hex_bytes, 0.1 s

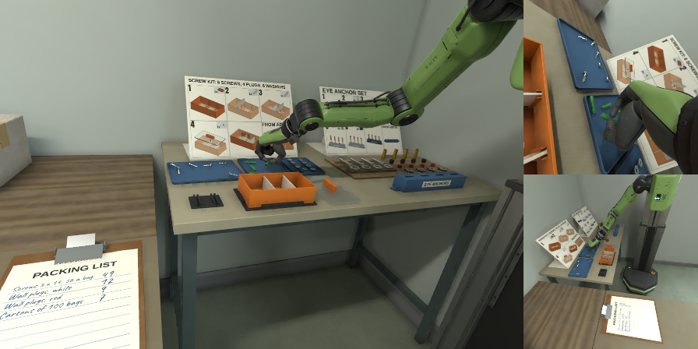R 56 313 879, 7 95 29, -88 -8 47, 0, tips 18 35 106, 19 55 108, 7 44 67, -10 41 59. Base. Camera 1156, 4 37 93, 99 -11 0

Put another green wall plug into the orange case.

8C274B7778108A5886FF780D80D80080D7EE7F8800800800800800800800800800
